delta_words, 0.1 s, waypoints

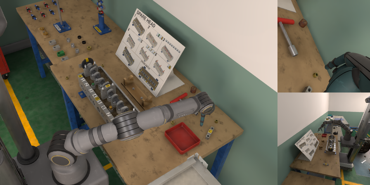R 315 994 826, 8 100 -5, 55 0 83, 60, tips 13 -10 103, 13 88 104, 5 37 62. Base. Camera 1101, 1 72 70, 100 -2 0

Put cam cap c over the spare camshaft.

R right 28 down 51 near 12 ccw 2 close 1t500501500i500500500m500500500 B501499500
